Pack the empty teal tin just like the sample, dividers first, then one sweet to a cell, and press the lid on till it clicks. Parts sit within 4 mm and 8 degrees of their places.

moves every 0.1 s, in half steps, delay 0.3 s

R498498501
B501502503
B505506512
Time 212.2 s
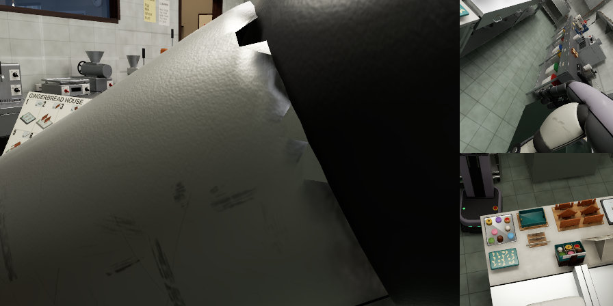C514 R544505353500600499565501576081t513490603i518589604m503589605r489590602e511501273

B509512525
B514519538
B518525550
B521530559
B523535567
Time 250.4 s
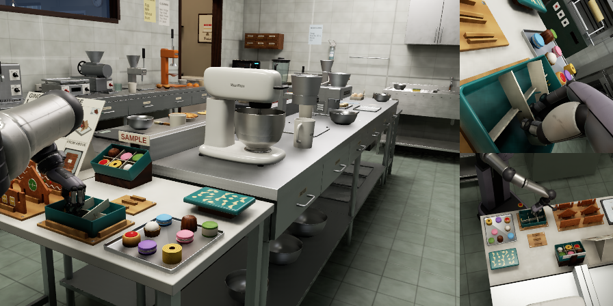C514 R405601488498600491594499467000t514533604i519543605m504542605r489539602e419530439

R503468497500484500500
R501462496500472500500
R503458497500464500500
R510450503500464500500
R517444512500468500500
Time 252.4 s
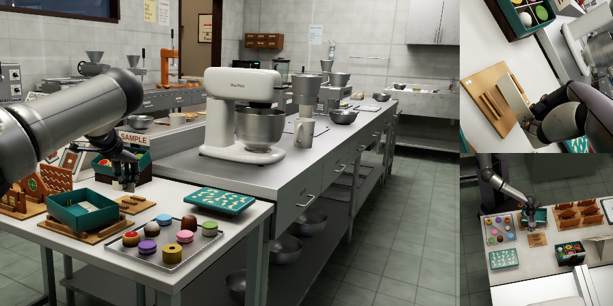C514 R433592512513599493540501591000t514533604i518544606m504541604r490538601e450518429

R499522498
R499514498
R499508498
hold
hold
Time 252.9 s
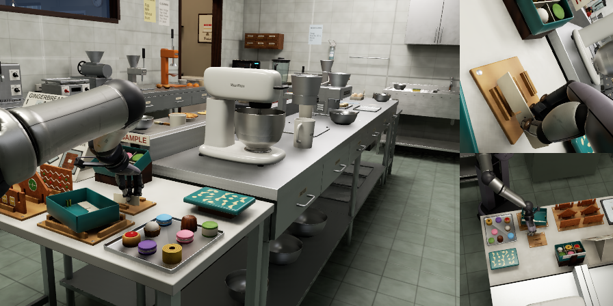C514 R434600513514599495534500594000t514533604i518544606m504541604r490538601e451523430

Rt498511496i499491496m500498499
hold
hold
R499498498507494498500
R497498497511488497500
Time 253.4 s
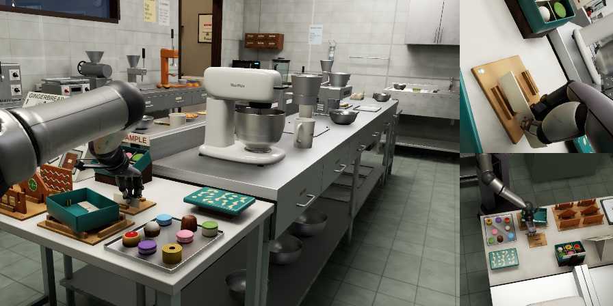C514 R434601513513599495534500594000t514533604i517544605m504541605r490538602e451524430

R497500497517484499500
R497500495517484499500
R497504495513488500500
R499506498
R498510499
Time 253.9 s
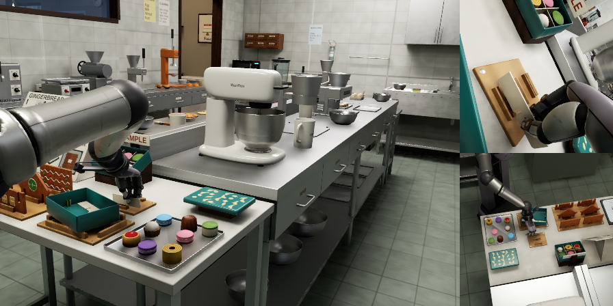C514 R434601513514599502528494596000t513533604i517544605m504541605r490538602e453524429

R501512498
R499512498
R499508498
hold
hold
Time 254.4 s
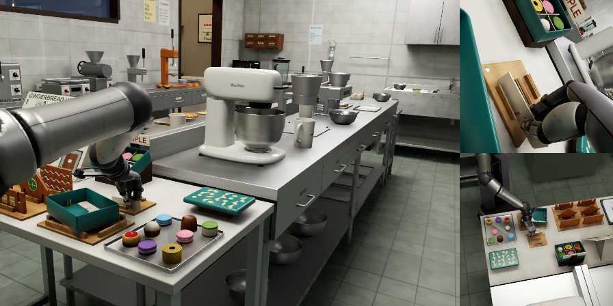C514 R434603513514599507524490597000t513533604i517544605m504541605r490538601e455524428

hold
Rt499508497i500494498m500499499
Rt499503499i500498499m500499500r500499500
Rt500499500i500501500m500501500r500501500
Rt500498500i500502500m500502500r500502500
Rt500497500i500503500m500504500r500504500
Rt500496500i500504500m500505500r500505500
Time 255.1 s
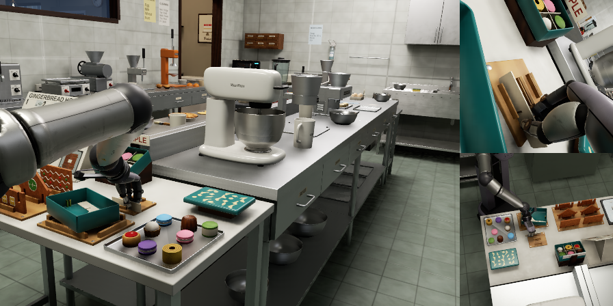C514 R434604513514599507524490597000t513532604i517544605m504542605r490538602e454525428

Rt500490500i500511499m500512500r500513500
Rt499493500i500510500m500511500
Ri500507500
Rr500508501
hold
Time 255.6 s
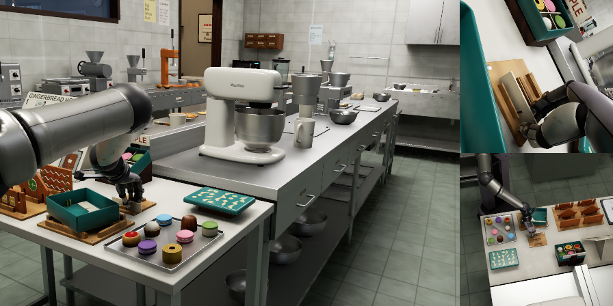C514 R434604513514599507524490597013t513525604i517552605m504550605r490547602e454525428

R498488499m499501500
R496478499
R496464499
R496452499500502500500
R494432498499510502500
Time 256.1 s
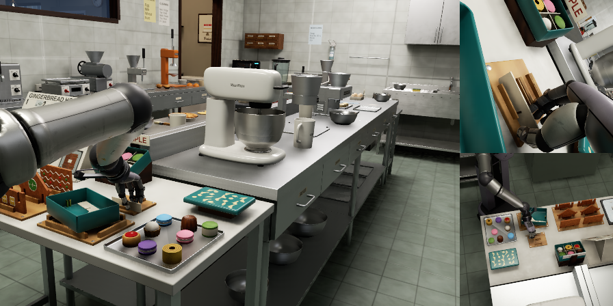C514 R434603513514599507524490597021t512522604i517556605m504556605r490557603e454525428

R489416495499518504500
R471418479498528508500e499462489
R450432458497536510500
R430456441497544511500
R418476431496546513500
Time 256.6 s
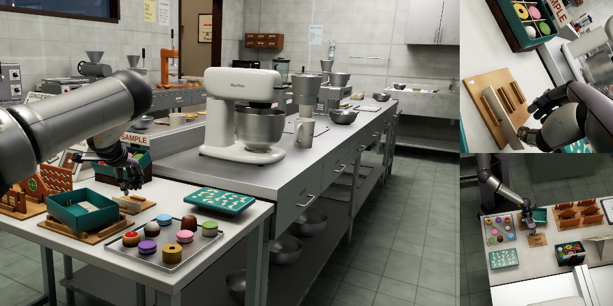C514 R433591513513599506530490595021t512522604i517556605m503557605r490557603e455519426

R413492428496546513500
R416498431497542511500
R430500441497532510500
R447500455498522506500
R464500468499514504500
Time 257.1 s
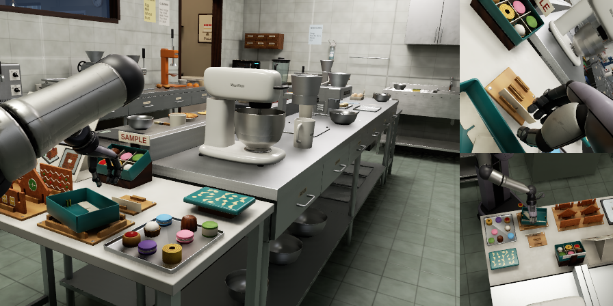C514 R419584500505600501558497581021t512522604i517556605m503557605r490557603e451513426

R475500478
R483500487499506502500
R488500490
hold
hold
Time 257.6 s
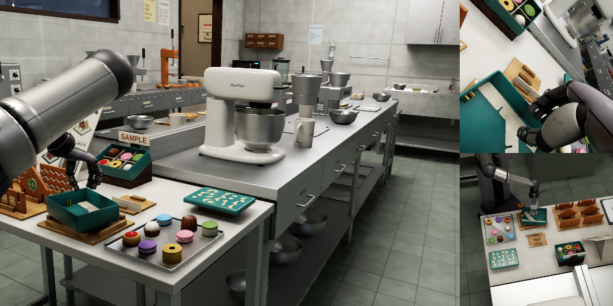C514 R410585492501600499569500572021t512522604i517556605m503557605r490557603e446511428

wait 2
Rt500498501i501503501
Rt500486502i501517500m500509501r499504500
Rt500467499i500532497m500524500r499514501
Rt499457491i500544487m500544491r499533497
Rt500460484i500538484m500541488r500547487
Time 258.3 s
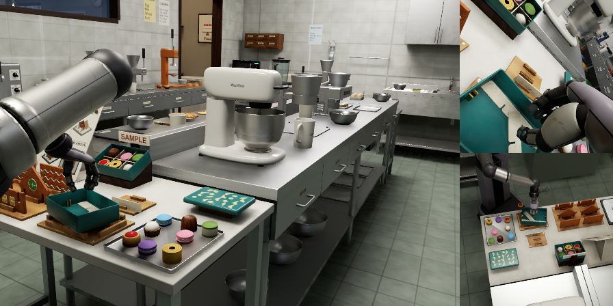C514 R409585491500600499570500572023t512521604i518558606m503557605r490557603e446511428

Rt500474485i500524487m500532486
Rt501488490r501521489
Rr500509493
Rt500498497i500501499
R498510499t500499499
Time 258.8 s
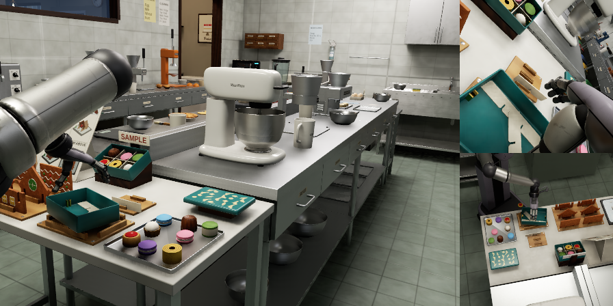C514 R409585491500600499570500572081t512473594i518608591m503607594r489605592e446511428

R498530499r500501499
R500548500
R500556500
R502550499
R500538500
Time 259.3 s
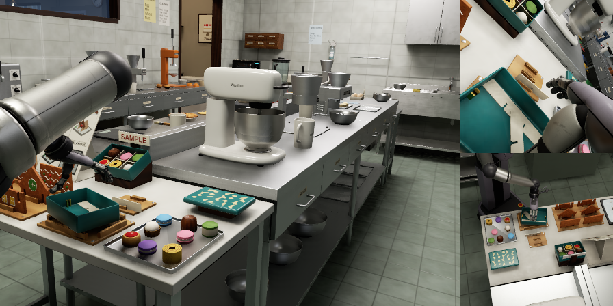C514 R409588491500600499570500572081t513469589i518610590m503611591r489611587e446512429

R501526498
R499516498
hold
hold
hold
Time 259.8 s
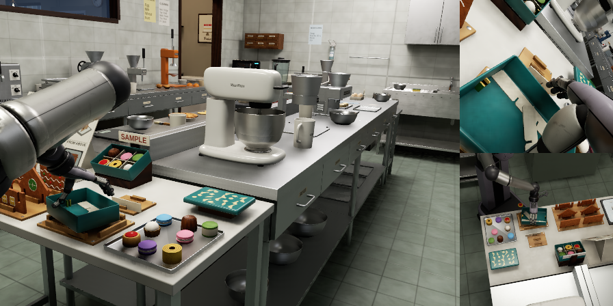C514 R409597492500600499570500572081t513469589i518610590m503611591r489611587e444516431

R498502499t500503503i500496503m500495503r500496504
Rt500505504i500495504m500495504r500495504
Rt500505504m500495504r500495504
Rt500500499i500496504m500496504r500495504
Ri500496503m500495504r500495504
Ri500495504m500495504r500495504
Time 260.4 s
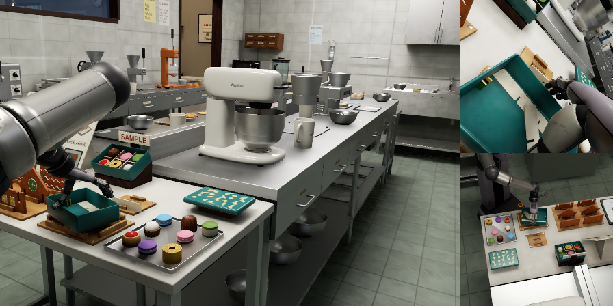C514 R409597491500600499570501572081t513469590i518607592m503608593r489608590e444516431

Ri500494504m500494504r500495504
Ri500499500m500494504r500495503
Ri500500499m500494503r500494503
Rt500502503i500497502m500499500r500498501
Rt500505505i500494504m500498500
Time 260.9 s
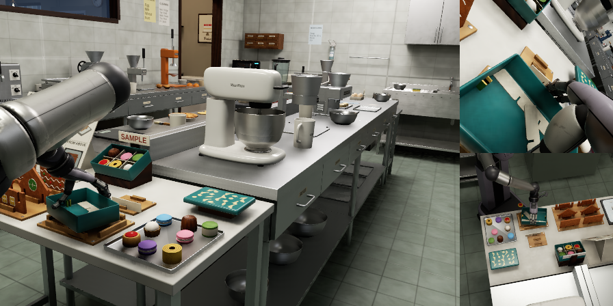C514 R409597491500600499570501572081t513469588i518602597m503600600r489601596e444516431

R497498497t500508506i500493504m500497500r500498501
R499496496498498499500t500504502i500495502m500497500
R502496494501492498500t499502502i500496502
R502498492501486498500t499503502
R504500493501482498500i500498501
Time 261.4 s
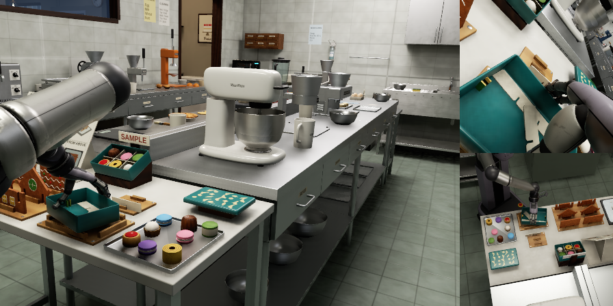C514 R409597491500600499570501572081t513470591i518600597m503599600r489599597e444516431

R504500493501480498500e522502490
R506500494500478500500
R506500494500478500500
R506500494500480500500
R506502494502482499500
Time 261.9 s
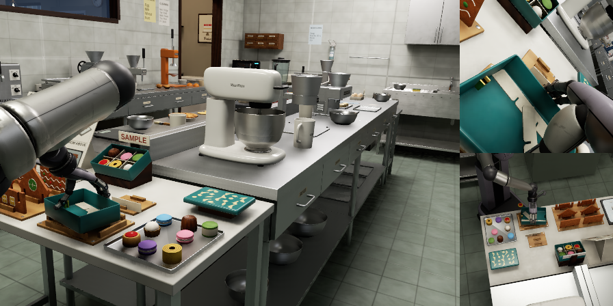C514 R410597490501600498562501579081t514470590i518599598m503598600r489598598e447516430

R504502495502486499500
Rt497503502i500499500m501498501
R501502496
hold
hold
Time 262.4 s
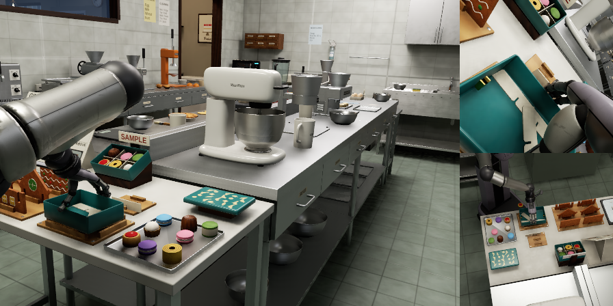C514 R411597490501600499551501586081t513470590i518599598m503598600r489598598e451516427

R500500500503496497500
R501500502506494495500
R501500502506494495500t498502501i500500501m500498501
R501504502
R501508502r500499501
R501512502i500496501r500499500
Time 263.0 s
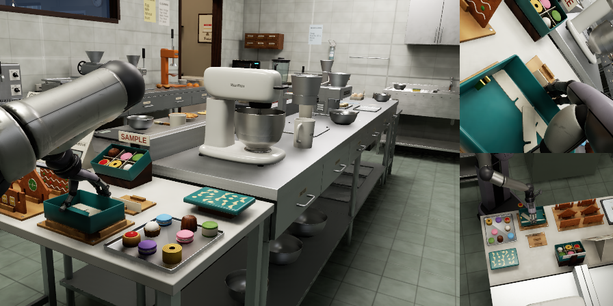C514 R411596490502600500549500587081t513470590i518599597m504597600r489598598e452515427

R500516500
R501518498t499502502i500497501r500499501
R499520498i500499501r501500500
R499522498t500502502i500498501r500499500
Rr500497501
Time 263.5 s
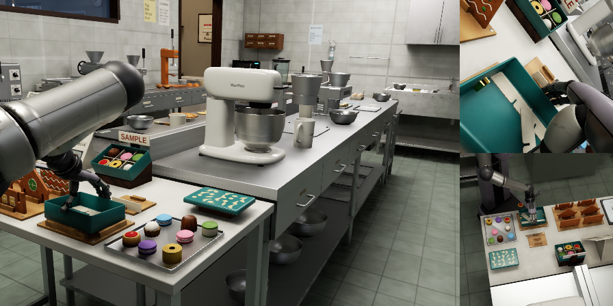C514 R411597490502600500548499588081t512469589i518599598m503598601r489598598e452516427

R500520500
Rt500504503i500496502m500498500r500499501
hold
hold
Rt500504503i500496502m500498501r500497501
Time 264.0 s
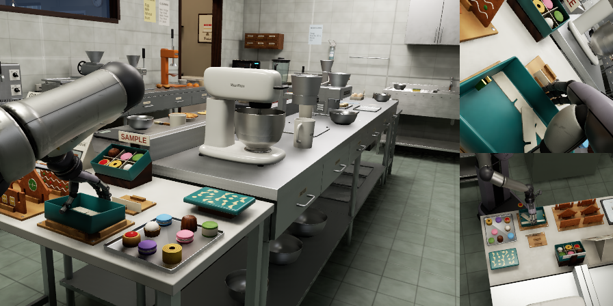C514 R411598490501600499548500588081t513470590i518601597m504600600r489599597e451516427

Rt500502502i500498501m500499500r500499500
Rt500501500i500501500m500501500r500501500
Rt500499498i500502499m500502499r500502499
Rt500499498i500503498m500503498r500503498
Ri500504497m500504497r500504497
Ri500508493m500509493r500508494
